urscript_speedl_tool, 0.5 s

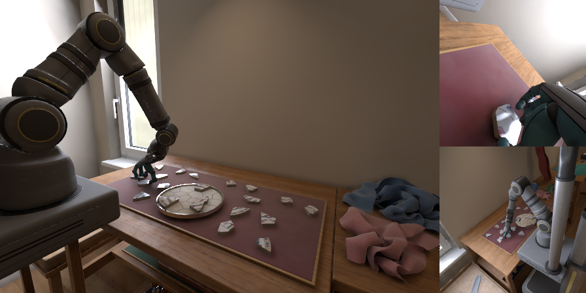R -273 297 708, 0 100 0, -89 0 46, 31, tips 13 10 91, 13 69 91, 5 37 62. Base. Camera 1096, 0 22 98, 100 -1 0

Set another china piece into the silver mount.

speedl(in_tool([-0.003, 0.000, 0.012, 0.00, 0.00, 0.00]), a=5)
rq_move(173)
set_thumb([0.001, 0.009, 0.000])
set_index([0.001, -0.009, 0.001])
set_middle([0.000, 0.000, 0.000])
set_base([0.000, 0.000, 0.000])
